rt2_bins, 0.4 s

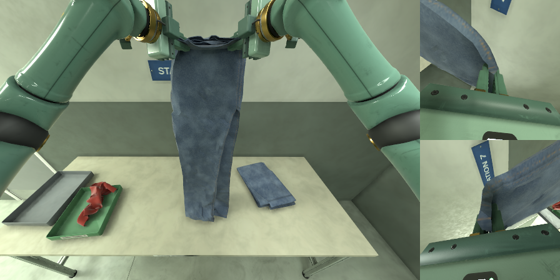R 595 -66 1727, 82 48 -31, -35 -1 -94, 9. L 594 75 1725, 83 -46 -31, 35 0 94, 8. Base. Head 0 37. Camera 98 0 1751, 80 0 -60, 0 -100 0

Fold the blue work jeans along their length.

0 159 130 120 128 128 128 244 158 129 120 128 128 128 240 128 128 128 128 128
